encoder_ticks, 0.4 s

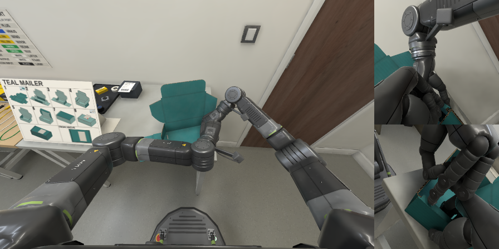R joints 58 26 -49 75 87 -94 -73, 486 -117 872, 2 -5 -100, -38 93 -5, 3, tips 15 40 123, 21 59 124, 4 57 123, -12 55 121, -27 59 109. L joints 63 9 -88 112 -3 -85 84, 438 -122 929, 44 -21 -87, -85 23 -48, 0, tips 21 -44 80, 17 -47 124, 6 -43 74, -10 -40 67, -22 -39 60. Torso joints 294. Base. Camera 91 0 1383, 67 1 -75, 1 -100 0
2712,2340,1492,2903,3037,977,1216,3,15,40,123,21,59,124,4,57,123,-12,55,121,-27,59,109,2766,2152,1048,3327,2019,1076,3000,0,21,-44,80,17,-47,124,6,-43,74,-10,-40,67,-22,-39,60,294,0,0,2048

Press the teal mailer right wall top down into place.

2709,2341,1491,2902,3034,980,1214,0,17,65,111,20,49,121,4,46,117,-11,52,119,-27,59,109,2768,2153,1035,3317,2021,1083,3011,0,21,-45,80,16,-50,125,7,-44,73,-10,-40,67,-23,-38,60,295,0,0,2048
